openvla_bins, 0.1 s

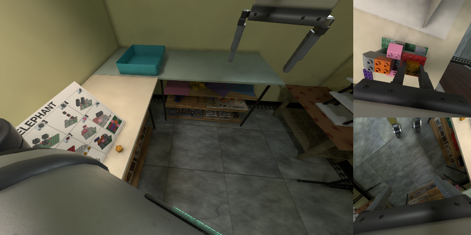R 192 -134 275, 0 64 77, -91 -32 27, 110. L -642 186 464, 0 64 77, -8 76 -64, 30. Base. Head 25 50. Camera 1343, 0 -64 -77

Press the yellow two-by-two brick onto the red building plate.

128 128 128 128 128 128 255 129 128 128 128 128 128 94 128 128 128 128 128
